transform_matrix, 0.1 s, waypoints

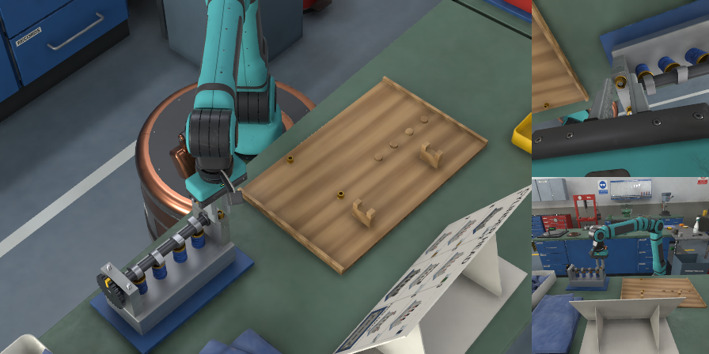R 324 -643 168, 0 0 -100, -41 -91 0, 22. Camera 888 -1549 1533, -29 57 -77, 90 43 -2
matrix: 0.913 -0.408 -0.002 0.324 -0.408 -0.913 0.001 -0.643 -0.002 0.000 -1.000 0.168; gripper: 0.022

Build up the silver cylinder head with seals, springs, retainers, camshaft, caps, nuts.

matrix: 0.975 0.224 -0.003 0.323 0.224 -0.975 0.001 -0.643 -0.003 -0.001 -1.000 0.168
